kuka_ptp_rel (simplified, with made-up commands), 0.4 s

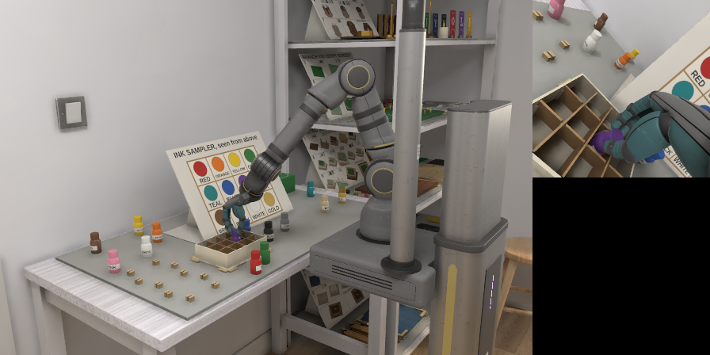R joints -19 12 23 129 -74 29 104, 399 216 77, 0 0 -100, 100 1 0, 16, tips 13 24 104, 18 51 105, 3 53 106. Torso joints 512. Base. Camera -504 1159 559, 62 -74 -25, -77 -64 -2

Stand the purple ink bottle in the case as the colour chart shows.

PTP_REL {A1 0.11, A2 -0.10, A3 -0.09, A4 0.15, A5 -0.11, A6 -0.17, A7 0.00}
GRIP(0.9)
SET_thumb({thumb_x 0.4, thumb_y 1.5, thumb_z -0.4})
SET_index({index_x -0.6, index_y -1.5, index_z -0.4})
SET_middle({middle_x 0.8, middle_y -1.0, middle_z -0.7})
